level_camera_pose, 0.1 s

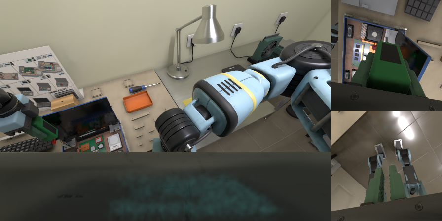R 22 446 122, 0 100 1, 100 0 0, 11. L -432 409 211, 0 100 0, -42 0 91, 42. Base. Head 0 54. Camera 1418, 0 81 58, 100 0 0
R505612281500600501600500500011 L392602303500600500458500591042 B500500500 E500500

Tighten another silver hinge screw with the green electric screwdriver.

L392604303500600500458500591032
